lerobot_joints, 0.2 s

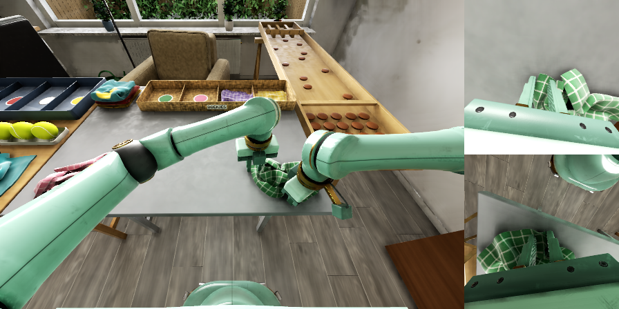R joints 100 49 -99 135 108 -103 85, 392 -181 783, 2 -3 -100, -56 83 -4, 21. L joints 82 -1 -73 82 108 -126 -53, 497 -72 783, 0 -4 -100, 10 -99 4, 23. Torso joints 182. Base. Head 0 52. Camera 215 0 1207, 62 0 -78, 0 -100 0
{"right_j1.pos": 100.0, "right_j2.pos": 49.0, "right_j3.pos": -98.7, "right_j4.pos": 135.0, "right_j5.pos": 108.4, "right_j6.pos": -102.8, "right_j7.pos": 85.4, "right_grip.pos": 19, "left_j1.pos": 82.1, "left_j2.pos": -1.4, "left_j3.pos": -72.7, "left_j4.pos": 82.3, "left_j5.pos": 107.6, "left_j6.pos": -125.8, "left_j7.pos": -52.7, "left_grip.pos": 21, "t1.pos": 181.9, "forward.pos": 0.0, "left.pos": 0.0, "turn_left.pos": 0.0, "pan.pos": -0.1, "tilt.pos": 51.6}

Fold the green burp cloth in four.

{"right_j1.pos": 99.9, "right_j2.pos": 49.0, "right_j3.pos": -99.1, "right_j4.pos": 134.9, "right_j5.pos": 107.9, "right_j6.pos": -103.1, "right_j7.pos": 85.5, "right_grip.pos": 15, "left_j1.pos": 81.8, "left_j2.pos": -1.8, "left_j3.pos": -72.6, "left_j4.pos": 81.8, "left_j5.pos": 106.9, "left_j6.pos": -125.4, "left_j7.pos": -53.2, "left_grip.pos": 19, "t1.pos": 181.4, "forward.pos": -0.1, "left.pos": -0.1, "turn_left.pos": 0.0, "pan.pos": -0.2, "tilt.pos": 51.6}
